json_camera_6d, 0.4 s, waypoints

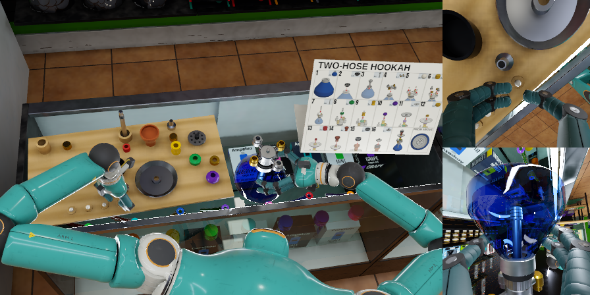R 131 62 1282, -89 -5 45, -31 80 -51, 91, tips 0 -52 146, 12 63 147, -12 49 147. L -291 148 1255, -7 53 85, 77 56 -29, 16, tips 0 19 130, 12 -14 130, -12 -15 131. Base. Camera 1190, 7 -53 -84
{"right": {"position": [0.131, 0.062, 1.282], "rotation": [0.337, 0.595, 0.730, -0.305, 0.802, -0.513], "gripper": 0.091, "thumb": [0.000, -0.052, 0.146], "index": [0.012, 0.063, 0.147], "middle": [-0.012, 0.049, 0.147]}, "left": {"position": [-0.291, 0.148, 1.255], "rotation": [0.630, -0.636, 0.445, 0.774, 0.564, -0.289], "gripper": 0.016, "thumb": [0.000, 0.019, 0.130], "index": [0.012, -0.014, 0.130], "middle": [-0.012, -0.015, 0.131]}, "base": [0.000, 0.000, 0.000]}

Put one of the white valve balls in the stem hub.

{"right": {"position": [0.130, 0.066, 1.288], "rotation": [0.346, 0.597, 0.723, -0.301, 0.801, -0.517], "gripper": 0.076, "thumb": [0.000, -0.034, 0.146], "index": [0.012, 0.049, 0.150], "middle": [-0.012, 0.035, 0.147]}, "left": {"position": [-0.289, 0.153, 1.264], "rotation": [0.630, -0.635, 0.446, 0.773, 0.565, -0.288], "gripper": 0.011, "thumb": [0.000, 0.015, 0.128], "index": [0.012, -0.012, 0.129], "middle": [-0.012, -0.012, 0.129]}, "base": [0.000, 0.000, 0.000]}
